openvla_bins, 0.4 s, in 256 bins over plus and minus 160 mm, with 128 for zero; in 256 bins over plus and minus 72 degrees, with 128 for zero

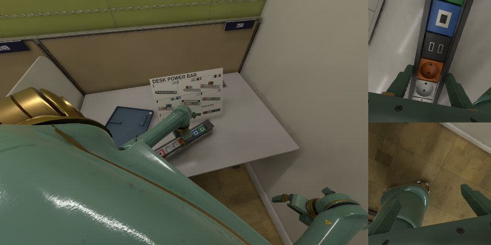R 436 361 507, 0 57 82, 80 50 -35, 110. L -9 89 672, 1 57 82, 55 69 -48, 59. Base. Head 37 56. Camera 1423, 0 -56 -83

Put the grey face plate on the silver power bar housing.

128 128 128 128 128 128 255 128 136 138 128 128 128 115 128 128 128 128 128
